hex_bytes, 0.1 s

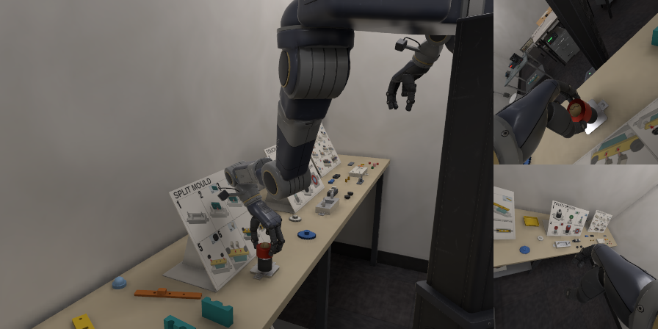R 468 95 1155, 0 100 0, -28 0 96, 52, tips 15 13 124, 24 80 126, 6 80 125, -10 40 66, -21 39 59. L 52 504 1034, 0 100 0, -78 0 62, 44, tips 15 -17 124, 25 -76 125, 6 -76 125, -10 -40 62, -21 -39 56. Base. Camera 580, 0 23 97, 100 0 0

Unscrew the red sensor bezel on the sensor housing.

8008008008008008007568008008008008008008008008008008008008008008007FB7FC7FE7FE7E755BB1B8008008008008008008008008008018017EA800800800800800800
